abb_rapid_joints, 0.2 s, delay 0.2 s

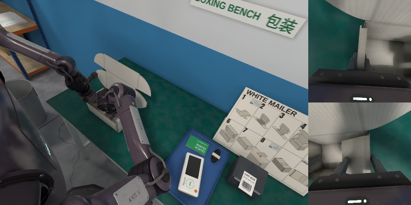R joints 46 -2 -70 83 -72 -63 -47, 431 160 81, 37 21 -90, 24 -96 -12, 62. L joints 54 82 -91 118 -38 -34 -58, 401 348 30, 36 7 -93, 19 -98 0, 12. Torso joints 756. Base. Camera 174 -284 732, 50 46 -74, 74 -66 9
T_ROB_R: MoveAbsJ [46.1,-1.9,-69.5,83.4,-72.5,-63.3,-46.7], vmax, fine, tool0;
T_ROB_R: g_MoveTo 61.8;
T_ROB_L: MoveAbsJ [53.8,81.6,-91.3,117.9,-38.3,-34.4,-57.8], vmax, fine, tool0;
T_ROB_L: g_MoveTo 12.1;
Set_torso [756.2];
Set_base [0.0,0.0,0.0];

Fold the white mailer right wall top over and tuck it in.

T_ROB_R: MoveAbsJ [46.8,-6.0,-73.3,74.2,-71.3,-66.5,-46.4], vmax, fine, tool0;
T_ROB_L: MoveAbsJ [53.8,81.5,-91.4,118.1,-38.2,-34.8,-57.9], vmax, fine, tool0;
T_ROB_L: g_MoveTo 2.9;
